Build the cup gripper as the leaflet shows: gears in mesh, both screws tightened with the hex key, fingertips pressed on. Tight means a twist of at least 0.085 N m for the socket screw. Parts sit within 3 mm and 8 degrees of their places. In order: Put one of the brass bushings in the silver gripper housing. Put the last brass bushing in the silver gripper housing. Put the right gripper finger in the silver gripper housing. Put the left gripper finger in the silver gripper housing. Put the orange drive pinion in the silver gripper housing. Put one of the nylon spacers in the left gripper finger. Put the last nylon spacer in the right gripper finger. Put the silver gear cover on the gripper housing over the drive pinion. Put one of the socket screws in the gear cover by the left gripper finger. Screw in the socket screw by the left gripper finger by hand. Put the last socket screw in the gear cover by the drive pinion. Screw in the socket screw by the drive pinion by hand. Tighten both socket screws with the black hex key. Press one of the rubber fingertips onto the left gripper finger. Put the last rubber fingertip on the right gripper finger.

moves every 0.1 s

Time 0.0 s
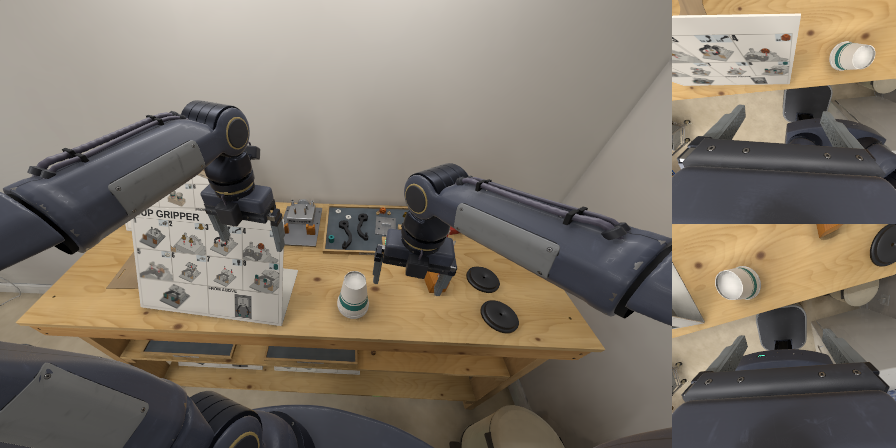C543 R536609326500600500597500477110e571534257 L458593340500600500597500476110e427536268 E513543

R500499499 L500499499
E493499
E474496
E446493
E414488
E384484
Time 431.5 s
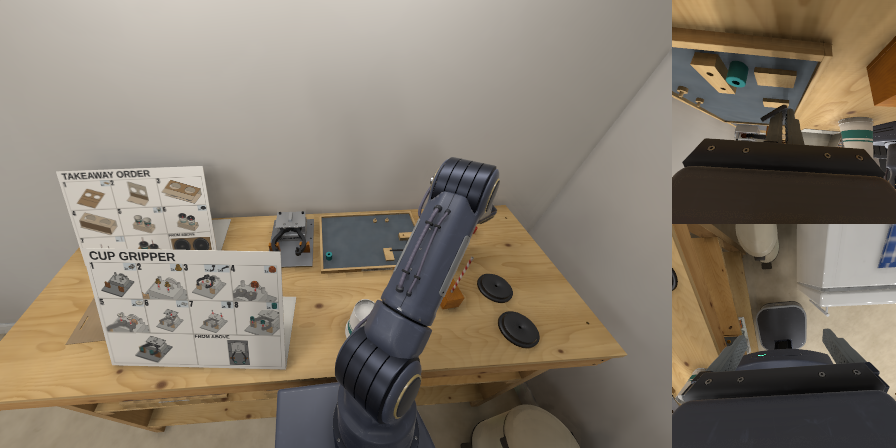C545 R602608229500600500510500401110e549533173 L557657381430571496506500400004e555565340 E584545

L498513500
L499511499
L500508499
L500505499
hold
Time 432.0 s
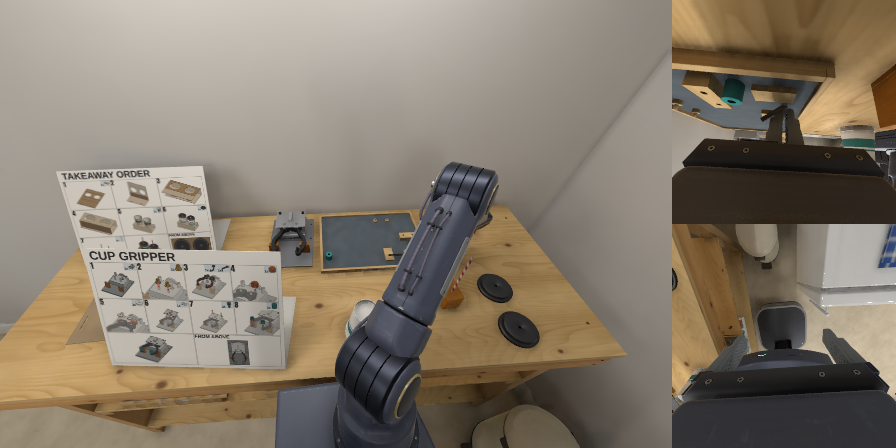C545 R602608229500600500510500401110e549533173 L557662381430571496506500400004e557568342 E584545

L499500499
hold
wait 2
L499500499
L499501500
L498502499
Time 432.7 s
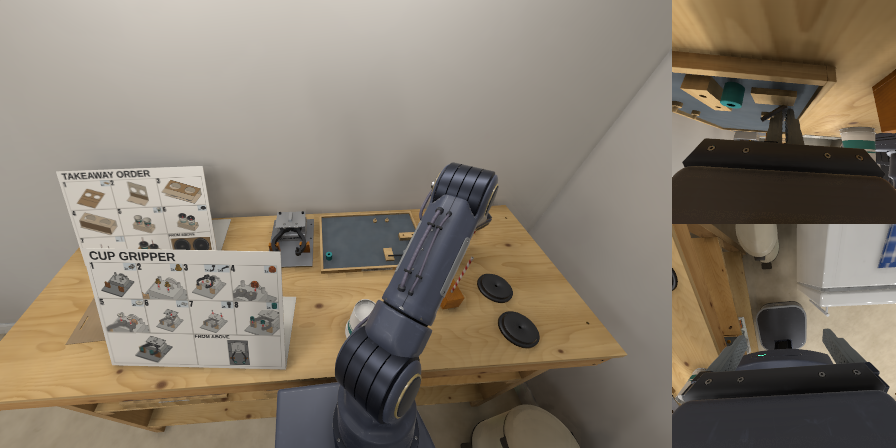C545 R602608229500600500510500401110e549533173 L557663381430571496506500400004e557569342 E584545

hold
L499501498
hold
L500501499
L499499499
hold
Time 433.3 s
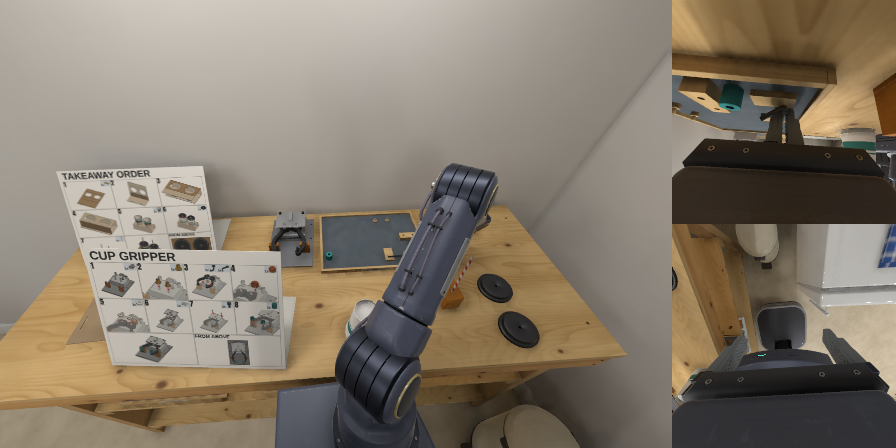C545 R602608229500600500510500401110e549533173 L557664381430571496506500400004e557569342 E584545

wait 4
L500499499500500500515
L500499499500500500512
hold
hold
hold
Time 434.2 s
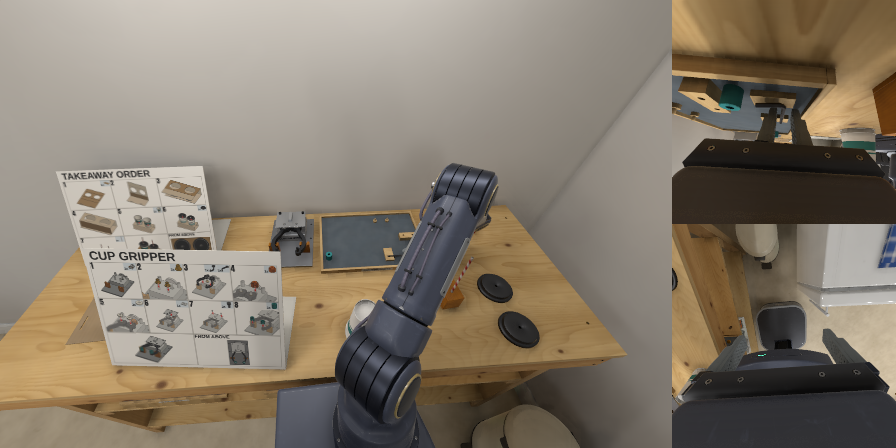C545 R602608229500600500510500401110e549533173 L557664381430571496506500400019e557569342 E584545

hold
hold
hold
L499495499
L499491499
L500484499500499500500
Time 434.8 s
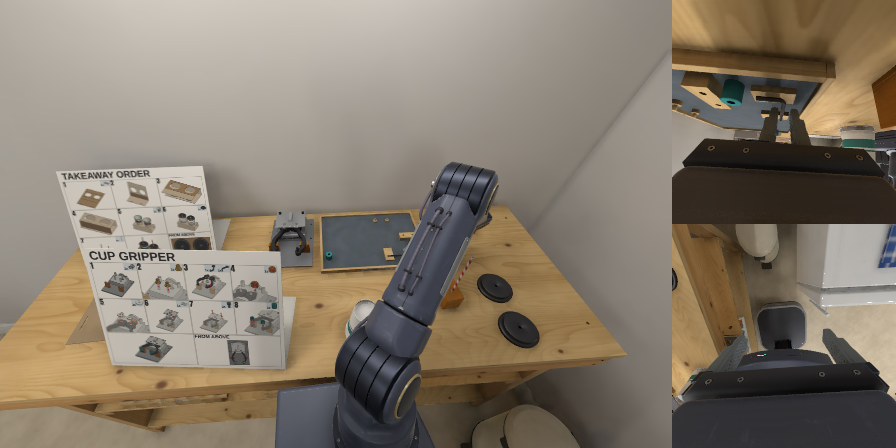C545 R602608229500600500510500401110e549533173 L557662381430571496506500400016e556568342 E584545

L500478500500498499500
L500478502501495497500
L500482504503491495500
L500488505503487494500
L500490506503485492500
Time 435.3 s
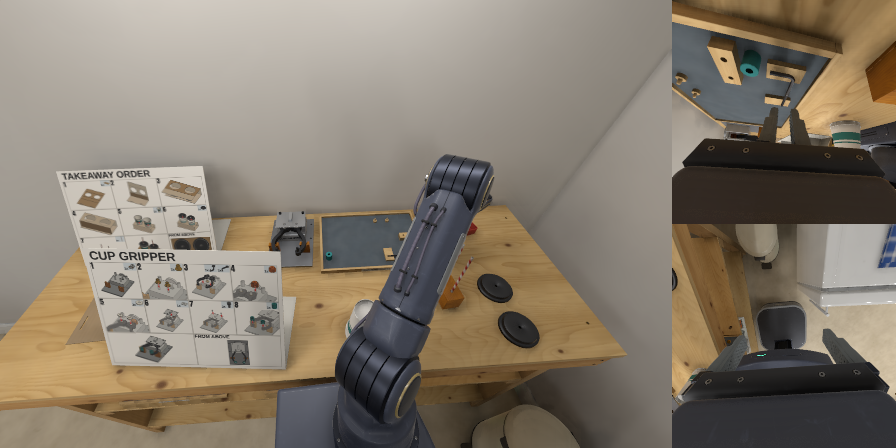C545 R602608229500600500510500401110e549533173 L557653383436576488521502402016e552564341 E584545

L501493506504485492500
L501493506504485492514
L502493505504485492500
L502492506504485491500
L502492506504485491500
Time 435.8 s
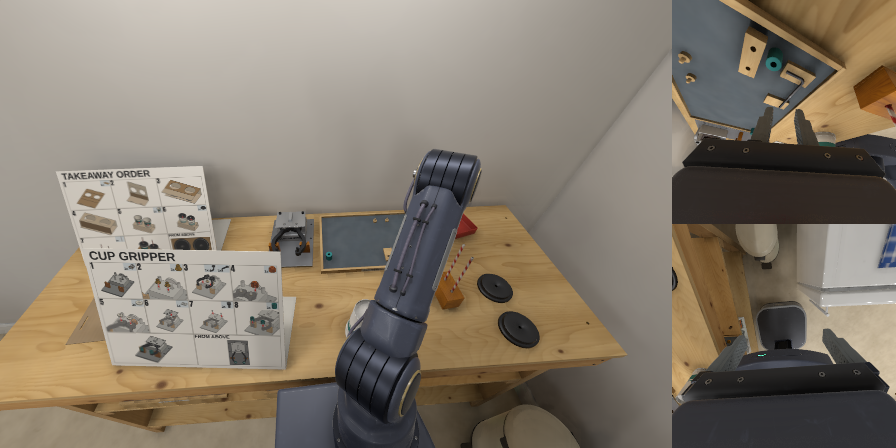C545 R602608229500600500510500401110e549533173 L559650386451585479544504410031e547562342 E584545

L501491506504484492500
L502492506504484492500
L502494506503485492500
L502496506504485493500
L502498505505484494500
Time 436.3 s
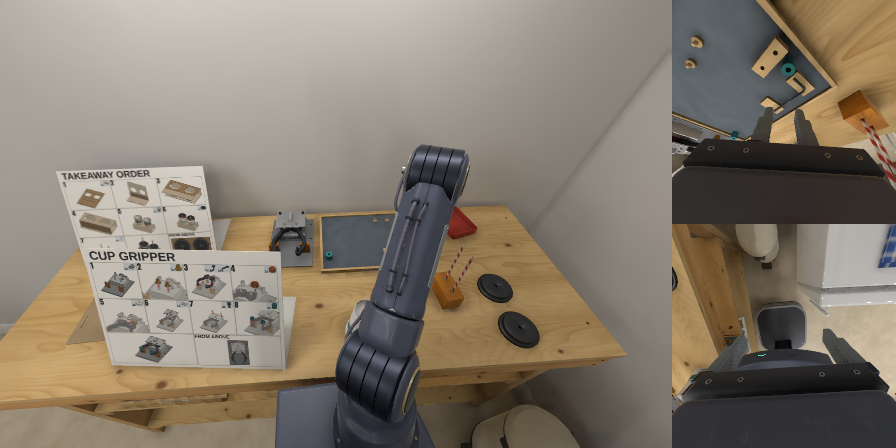C545 R602608229500600500510500401110e549533173 L560647390472592474570501428030e542560343 E584545

L502500504506484495500
L502503504507484496500
L503504504507484497500
L503504503507484497500
L503504503507485497500
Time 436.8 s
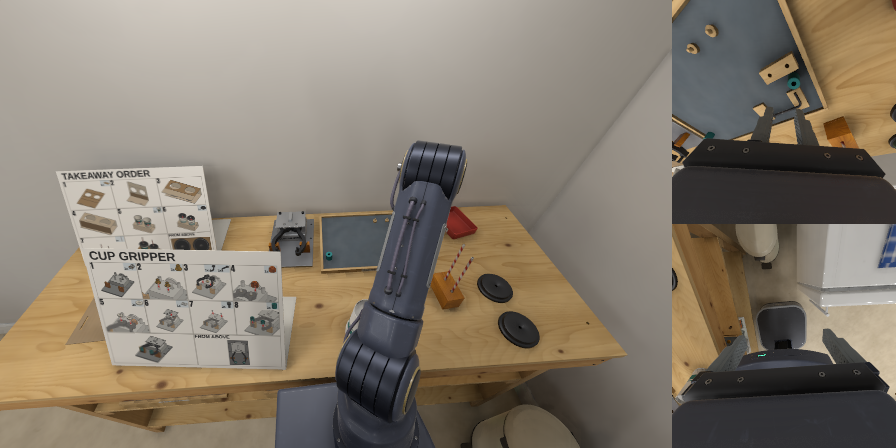C545 R602608229500600500510500401110e549533173 L562649393484597479587504451030e540558342 E584545

L503504503507484497500
L503504503507484497500
L503504503507484497500
L503504504507484498500
L503504505507484498500
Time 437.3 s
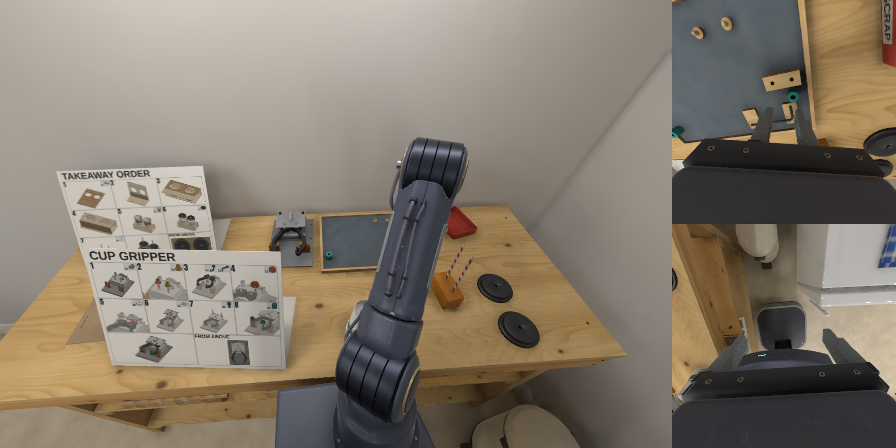C545 R602608229500600500510500401110e549533173 L564652395493599488597504478030e539555340 E584545

L503504505508484497500
L502504504508484497500
L502503504507485497500
L502503503505487498500
L501502502504491498500
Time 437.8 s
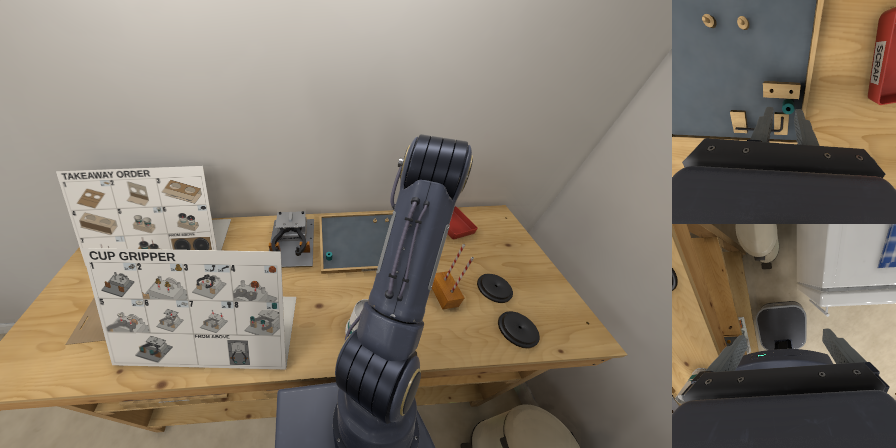C545 R602608229500600500510500401110e549533173 L565654398499600498600501502030e539553338 E584545

L500501500503495499500
L500499499
L500499499500499500500
hold
L499499499500500500500
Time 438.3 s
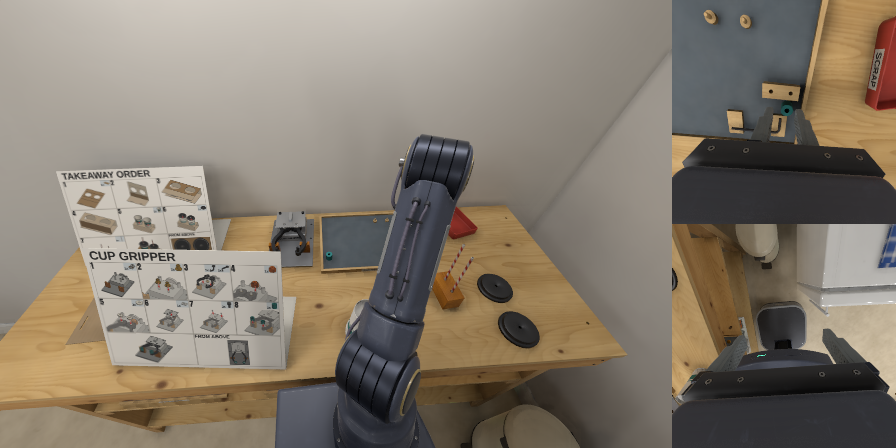C545 R602608229500600500510500401110e549533173 L565655398500600500600500507030e539553337 E584545

hold
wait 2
L500501498500500500496
L502504496
L503507495
L503509495
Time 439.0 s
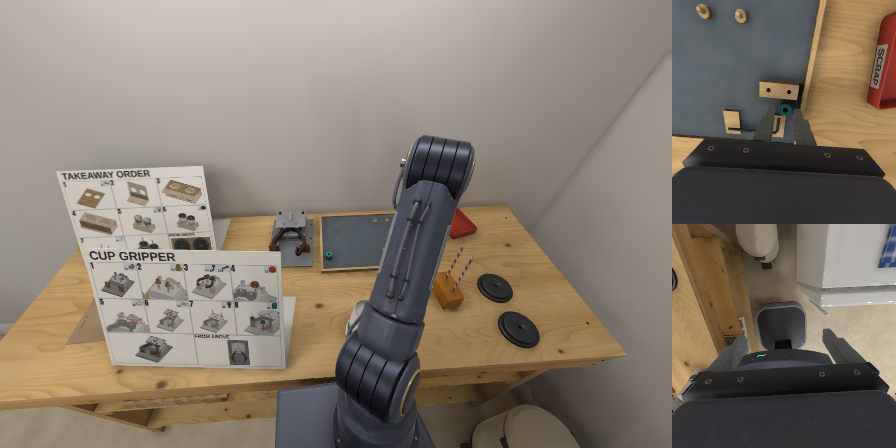C545 R602608229500600500510500401110e549533173 L566656397500600500600500507026e539553337 E584545

L502509496
L500507498
L499504499
hold
L499500499
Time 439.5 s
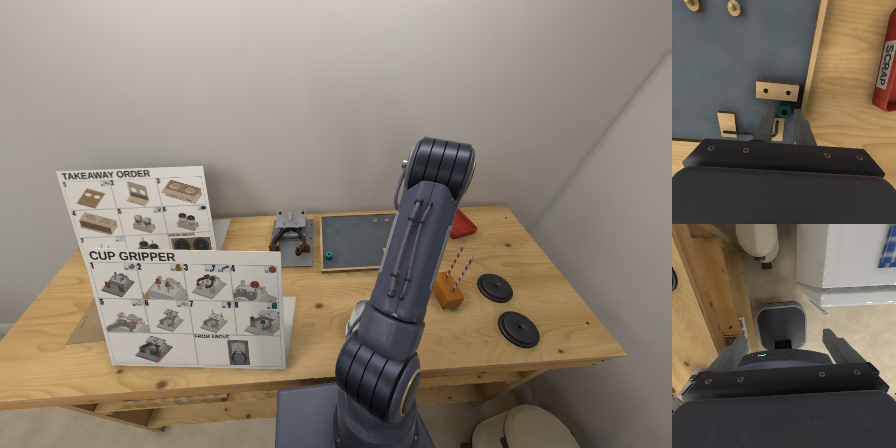C545 R602608229500600500510500401110e549533173 L567660396500600500600500507026e541555338 E584545

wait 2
L499499499
L499500499
L499502499
L499504499
L499506499
L499506499
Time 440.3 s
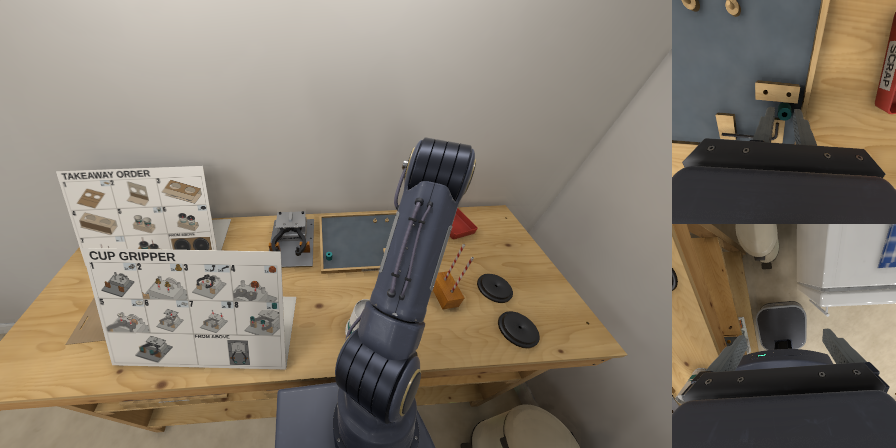C545 R602608229500600500510500401110e549533173 L567661396500600500600500507026e541556339 E584545

L499505499
L499504499
L499502499
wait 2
L499499499500500500474
hold
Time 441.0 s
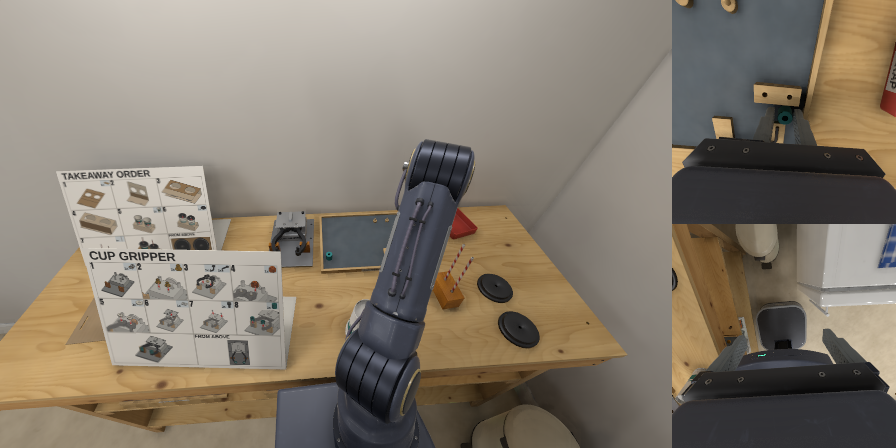C545 R602608229500600500510500401110e549533173 L566664396500600500600500507026e542557340 E584545

hold
hold
hold
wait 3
L500494499
L500489499
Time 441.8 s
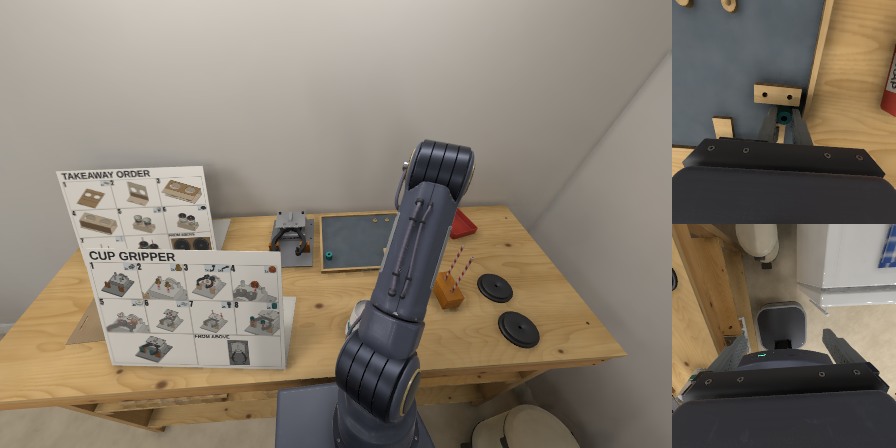C545 R602608229500600500510500401110e549533173 L567664396500600500600500507020e541556340 E584545

L499478499
L496470498
L488466497
L479468495
L469472495
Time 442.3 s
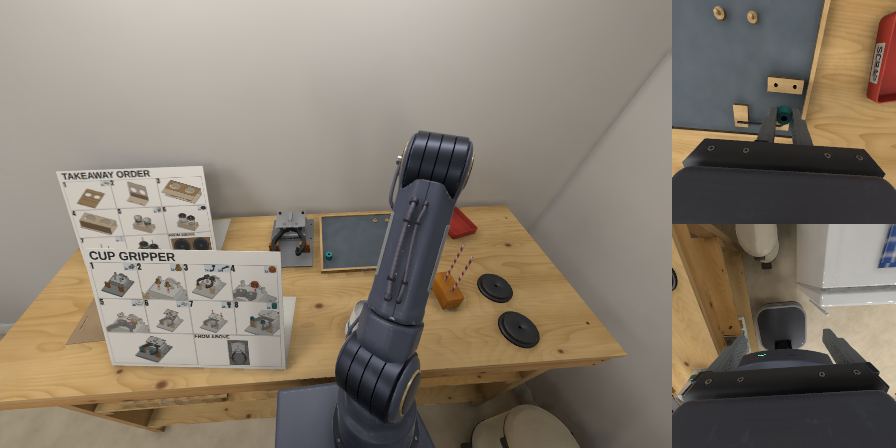C545 R602608229500600500510500401110e549533173 L564652396500600500600500507020e536549334 E584545

L462477495500500499500
L459479494
L460479493
L461480493
L459482493
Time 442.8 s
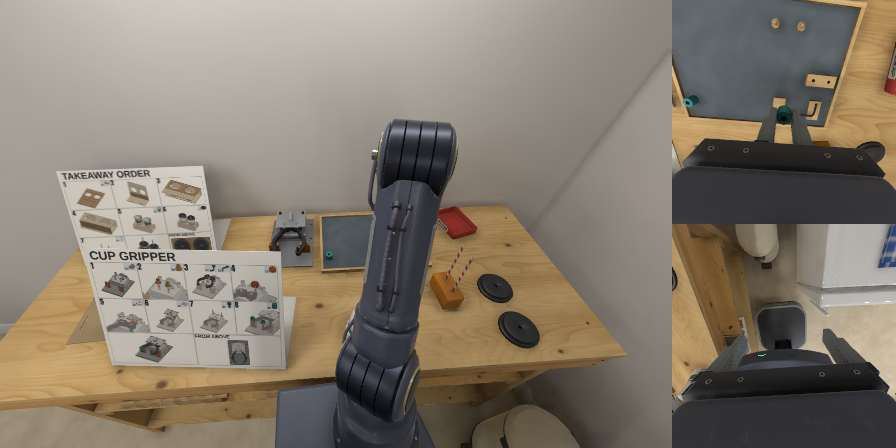C545 R602608229500600500510500401110e549533173 L543639393501600500600499507020e525542326 E584545

L457486493
L455490493
L454495493
L455498492
L456499492
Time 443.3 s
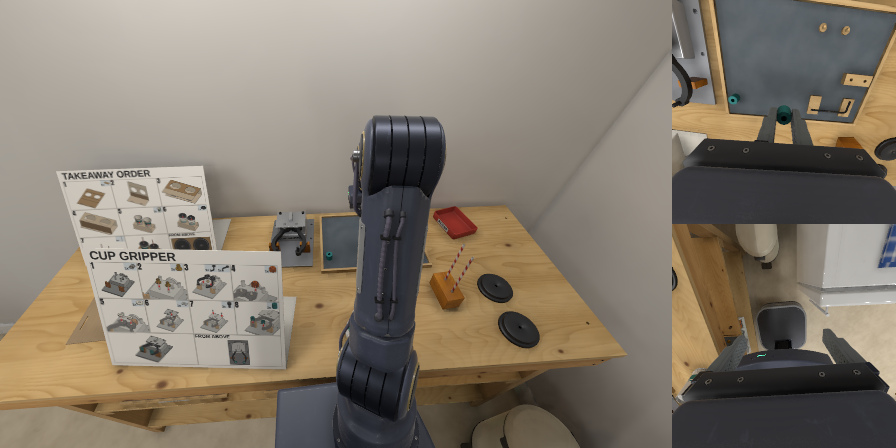C545 R602608229500600500510500401110e549533173 L521635390501600500600499507020e519538321 E584545

L455499493
L455497493
L454496493
L453496492
L453498492
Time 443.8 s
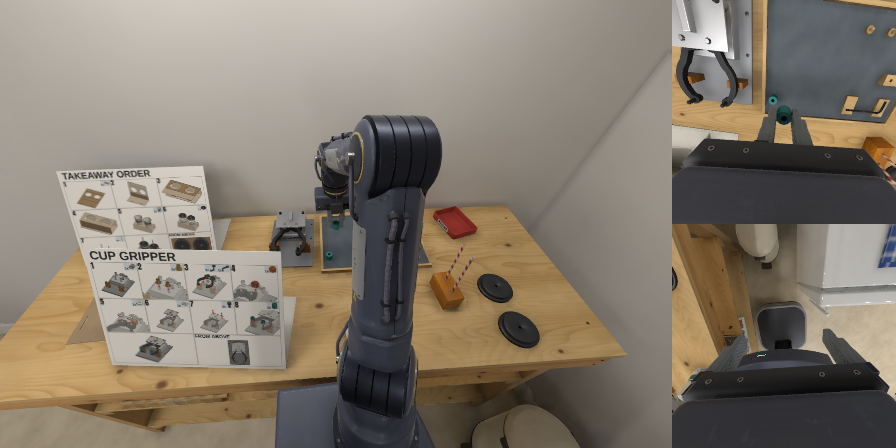C545 R602608229500600500510500401110e549533173 L498634386501600500600499507020e517538320 E584545

L455499491
L454499491
L454501492
L456504494
L457509494
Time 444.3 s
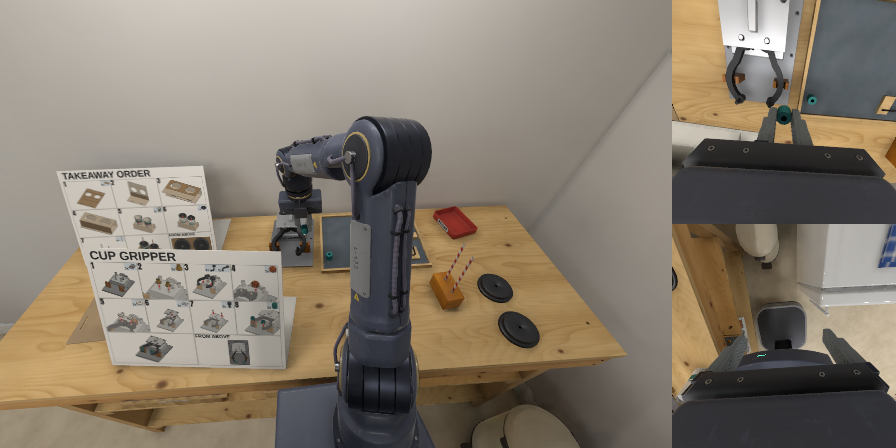C545 R602608229500600500510500401110e549533173 L475635383501600500600499507020e515541326 E584545

L458514493
L460515493501500501500
L467512494
L476508496
L486506498
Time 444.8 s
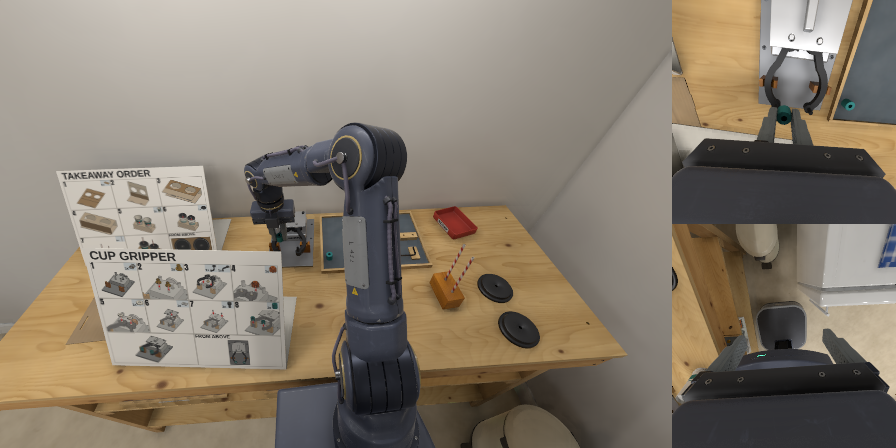C545 R602608229500600500510500401110e549533173 L457642380500600501600500507020e511548335 E584545

L493503499
hold
hold
hold
hold
L500501497
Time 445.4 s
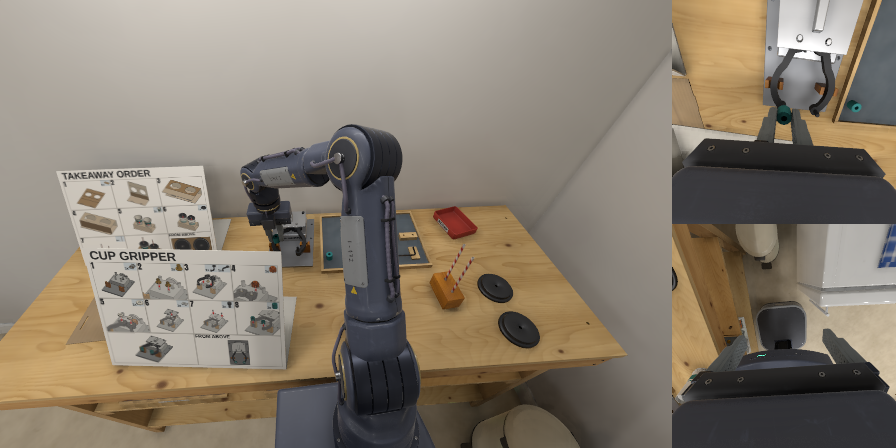C545 R602608229500600500510500401110e549533173 L455643380500600501600500507020e510549337 E584545

L499503495
L498505493
L497506493
L498507494
L499506496
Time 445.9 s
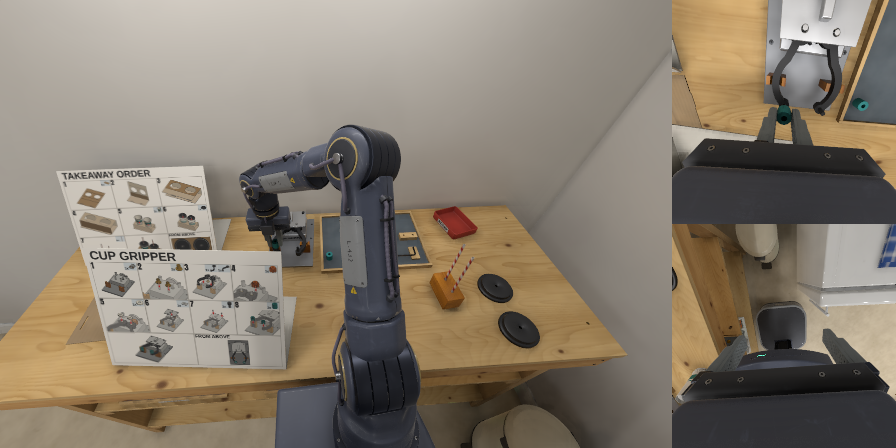C545 R602608229500600500510500401110e549533173 L455645378500600501600500507020e510549337 E584545

L499505498
hold
L500501499
hold
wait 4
L500500498
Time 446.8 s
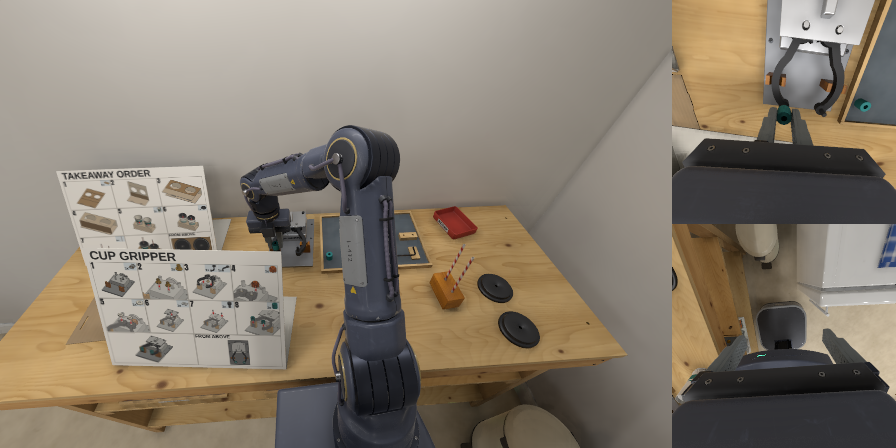C545 R602608229500600500510500401110e549533173 L455647378500600501600500507020e510550337 E584545

hold
L500501498
L499501498
L499502498
L500503498
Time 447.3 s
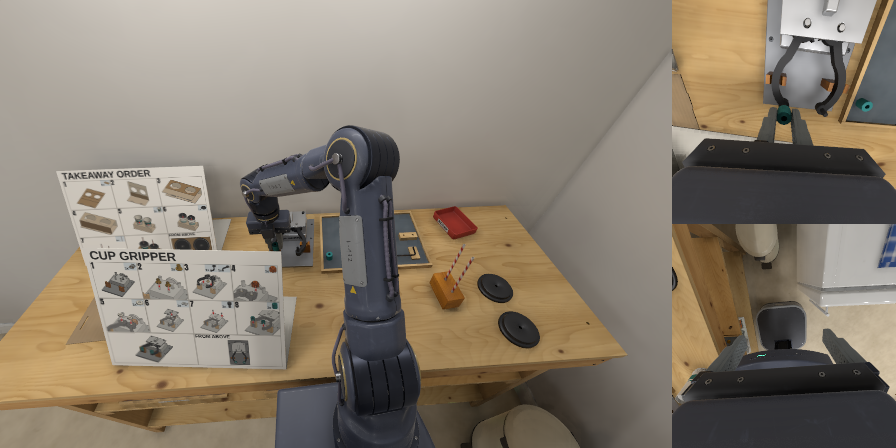C545 R602608229500600500510500401110e549533173 L455648377500600501600500507020e510550338 E584545

L500503499
L500504499
L500505499
L500505498
L500505498
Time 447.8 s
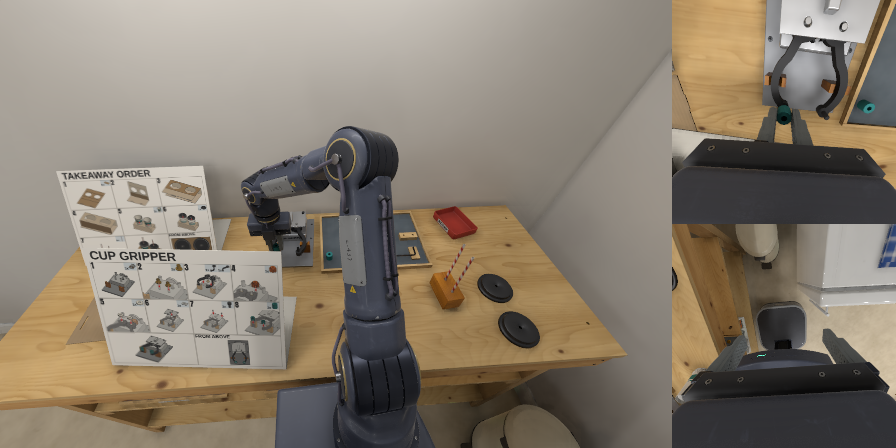C545 R602608229500600500510500401110e549533173 L455649377500600501600500507020e509551338 E584545

L500506498e496502501
L500505498
L500499499
hold
hold
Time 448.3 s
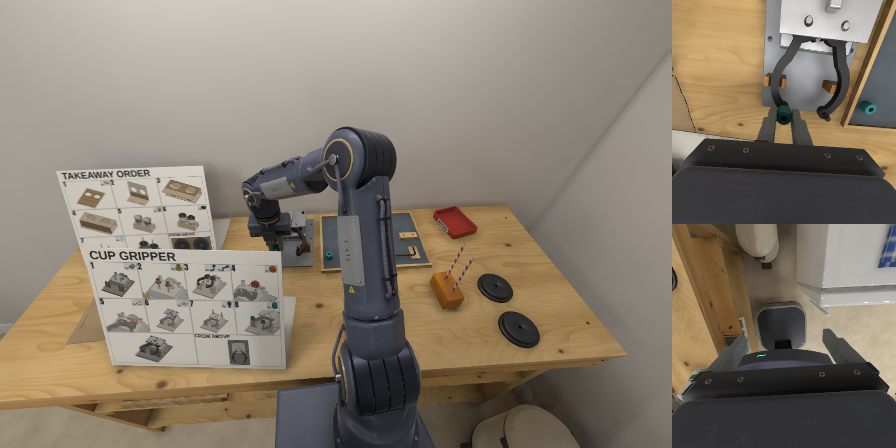C545 R602608229500600500510500401110e549533173 L455650377500600501600500507020e509550338 E584545

hold
hold
hold
hold
L500502498
L500504498
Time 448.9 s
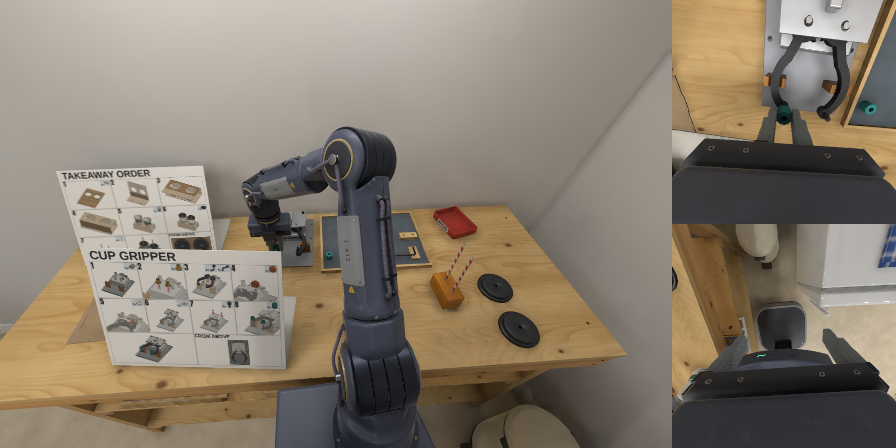C545 R602608229500600500510500401110e549533173 L455651377500600501600500507020e509550338 E584545

L499506498
L499506498
L499507498
hold
L499507498
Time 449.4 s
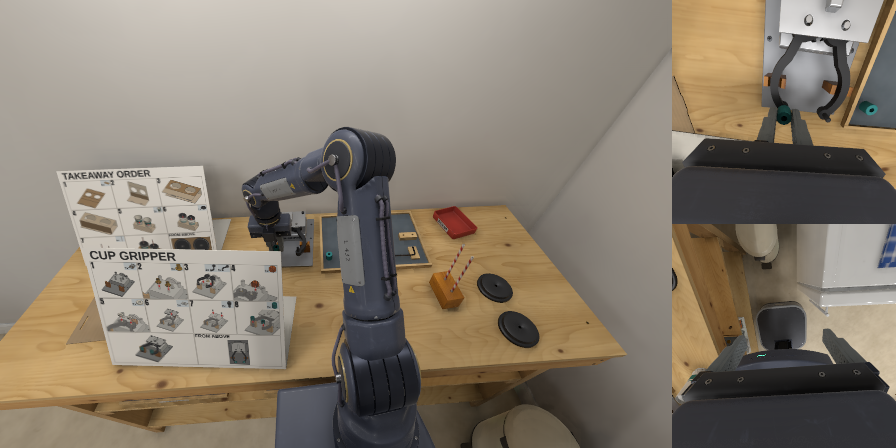C545 R602608229500600500510500401110e549533173 L455651378500600502600500507020e508551339 E584545

hold
L499507498
hold
L499508498
hold
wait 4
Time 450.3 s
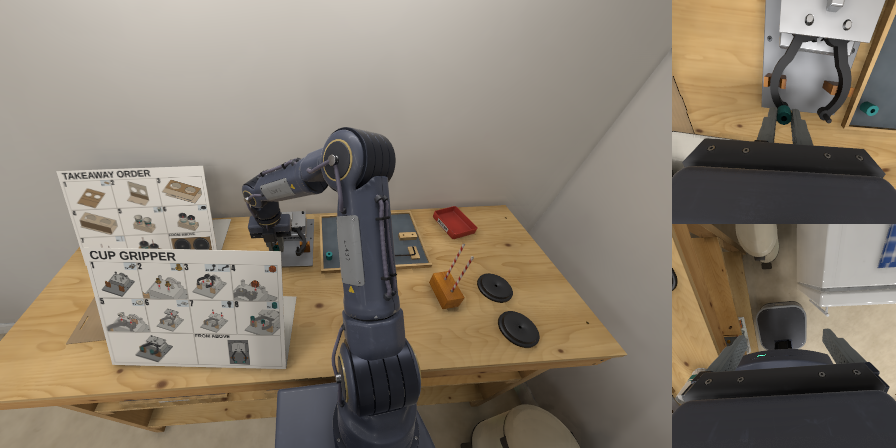C545 R602608229500600500510500401110e549533173 L454652378500600502600500507020e508551339 E584545

hold
L499508498
L499510498
L499510498
L499510498
L500511498
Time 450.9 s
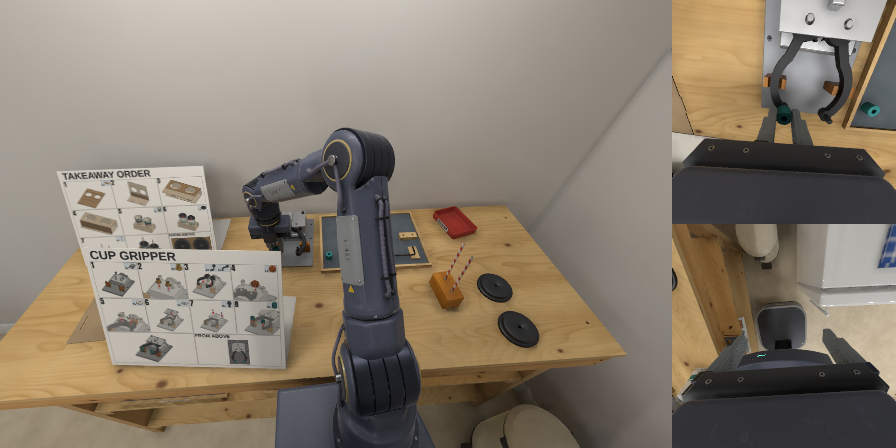C545 R602608229500600500510500401110e549533174 L454652378500600502600500507020e508551339 E584545

L500511498
L500511498
L499511498
L499512498
hold
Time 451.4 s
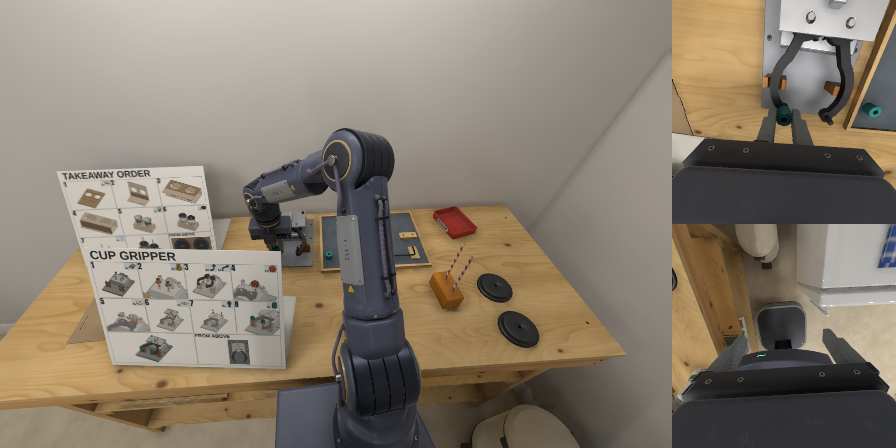C545 R602608229500600500510500401110e549533174 L454653378499600502600500507020e508552340 E584545

L500511499
L500511499
hold
L500511498
L500511498
